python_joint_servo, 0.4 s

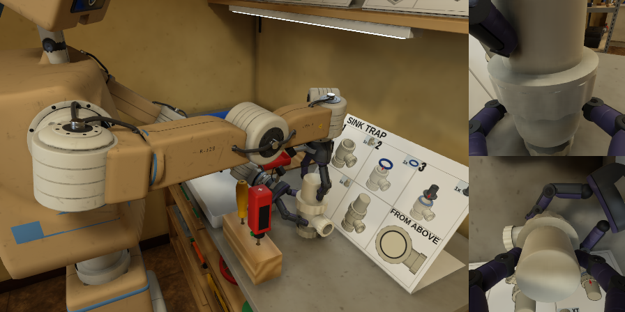R joints 78 -13 1 16 -49 -95 -21, 540 -111 144, 0 0 -100, 13 99 0, 53, tips 0 -34 145, 0 35 146. L joints 52 0 -85 42 0 16 144, 540 -112 60, 45 -86 -26, -89 -46 1, 62, tips 0 39 146, 0 -39 146. Torso joints 572. Base. Camera 63 -688 624, 36 81 -47, 91 -41 -1
right.servo_j([1.358, -0.225, 0.019, 0.280, -0.851, -1.661, -0.374])
right.gripper.move(0.053)
right.move_thumb(0.000, -0.034, 0.145)
right.move_index(0.000, 0.035, 0.146)
left.servo_j([0.910, -0.005, -1.478, 0.741, -0.005, 0.287, 2.513])
left.gripper.move(0.062)
left.move_thumb(0.000, 0.039, 0.146)
left.move_index(0.000, -0.039, 0.146)
torso.move(0.572)
base.move(0.000, 0.000, 0.000)

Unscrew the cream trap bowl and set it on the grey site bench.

right.servo_j([1.372, -0.228, 0.012, 0.263, -0.837, -1.659, -0.519])
right.gripper.move(0.038)
right.move_thumb(0.000, -0.003, 0.134)
right.move_index(0.000, -0.009, 0.129)
left.servo_j([0.908, -0.005, -1.482, 0.743, -0.002, 0.286, 2.506])
left.gripper.move(0.047)
left.move_thumb(0.000, 0.007, 0.136)
left.move_index(0.000, 0.007, 0.129)
